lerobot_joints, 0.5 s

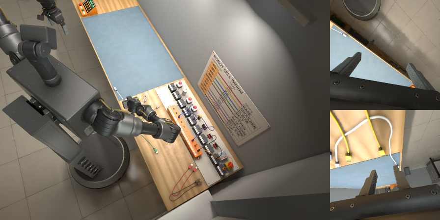R joints 45 40 -96 116 -12 -37 58, 392 -64 82, 33 61 -72, -87 48 0, 40. L joints -15 128 20 129 -67 29 146, 368 436 442, 0 0 -100, 0 100 0, 110. Torso joints 854. Base. Camera -103 -585 1360, 42 18 -89, 59 -80 11
{"right_j1.pos": 44.6, "right_j2.pos": 39.9, "right_j3.pos": -96.0, "right_j4.pos": 116.4, "right_j5.pos": -12.2, "right_j6.pos": -36.7, "right_j7.pos": 58.4, "right_grip.pos": 36, "left_j1.pos": -14.7, "left_j2.pos": 127.6, "left_j3.pos": 20.3, "left_j4.pos": 128.5, "left_j5.pos": -66.7, "left_j6.pos": 28.6, "left_j7.pos": 146.4, "left_grip.pos": 100, "t1.pos": 854.4, "forward.pos": 0.0, "left.pos": 0.0, "turn_left.pos": 0.0}

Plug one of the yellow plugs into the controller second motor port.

{"right_j1.pos": 42.8, "right_j2.pos": 37.5, "right_j3.pos": -96.2, "right_j4.pos": 110.4, "right_j5.pos": -10.1, "right_j6.pos": -32.5, "right_j7.pos": 54.3, "right_grip.pos": 19, "left_j1.pos": -14.8, "left_j2.pos": 127.7, "left_j3.pos": 20.3, "left_j4.pos": 128.5, "left_j5.pos": -66.7, "left_j6.pos": 28.6, "left_j7.pos": 146.3, "left_grip.pos": 100, "t1.pos": 854.3, "forward.pos": 0.1, "left.pos": -0.1, "turn_left.pos": 0.0}
